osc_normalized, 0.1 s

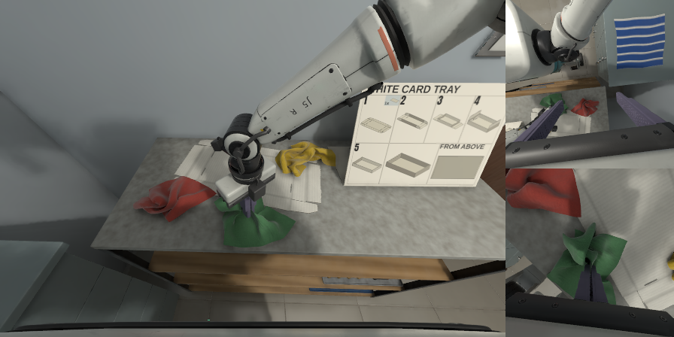R 379 12 914, 0 0 -100, 62 -78 0, 2. L 217 303 1341, 0 0 -100, 0 100 0, 128. Base. Head 0 49. Camera 148 0 1355, 66 0 -75, 0 -100 0

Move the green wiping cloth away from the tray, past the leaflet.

[0.002, -0.006, 0.120, 0.000, 0.000, 0.000, 0.94, 0.000, 0.000, 0.000, 0.000, 0.000, 0.000, -1.00, 0.000, 0.000, 0.000, 0.000, 0.000]
